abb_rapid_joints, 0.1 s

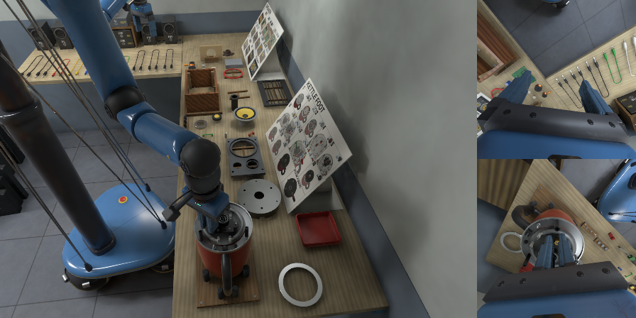R joints 91 20 83 0 -104 -103, 70 -694 221, 0 0 -100, -21 98 0, 13. L joints 12 18 97 0 -114 -3, 521 309 270, 0 0 -100, -16 99 0, 94. Torso joints 827. Base. Camera -157 -1033 841, 49 51 -70, 72 -69 0
T_ROB_R: MoveAbsJ [91.4,20.5,83.3,0.2,-103.7,-103.2], vmax, fine, tool0;
T_ROB_R: g_MoveTo 13.2;
T_ROB_L: MoveAbsJ [12.0,17.7,96.6,0.0,-114.3,-2.8], vmax, fine, tool0;
T_ROB_L: g_MoveTo 94.0;
Set_torso [827.2];
Set_base [0.0,0.0,0.0];

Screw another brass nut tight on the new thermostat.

T_ROB_R: MoveAbsJ [91.3,20.6,84.5,0.0,-104.9,-102.9], vmax, fine, tool0;
T_ROB_L: MoveAbsJ [12.0,17.7,96.6,0.1,-114.3,-2.9], vmax, fine, tool0;
Set_base [0.0,-0.2,0.0];
